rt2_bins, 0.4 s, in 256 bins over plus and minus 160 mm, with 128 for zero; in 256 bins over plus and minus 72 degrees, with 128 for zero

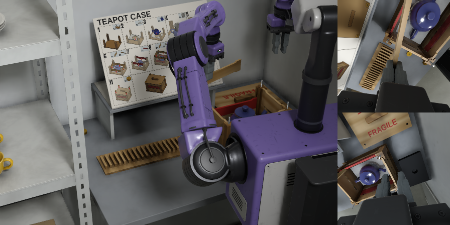R 626 -218 300, 0 0 -100, -8 -100 0, 18. L 583 57 262, -1 0 -100, -90 -43 0, 6. Base. Camera -891 626 1133, 81 -24 -54, -28 -96 1

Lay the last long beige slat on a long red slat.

0 128 128 128 128 128 128 206 149 92 97 128 128 106 255 128 128 128
